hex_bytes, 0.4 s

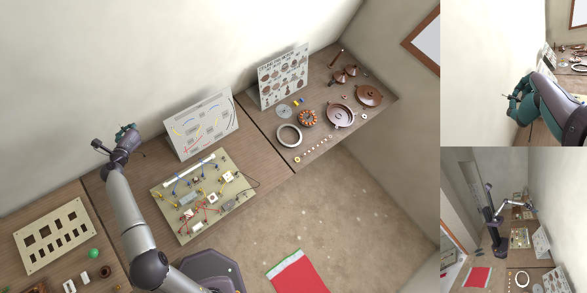R -315 908 462, -46 58 67, 75 -15 64, 1, tips 18 34 106, 19 55 108, 7 45 63, -10 43 56, -22 42 51. Base. Camera 1323, 8 91 40, 100 -9 0

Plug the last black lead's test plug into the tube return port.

95F8965555FB9625FBFFF80381B7F88017EC7FB800800800800800800800800800800800800
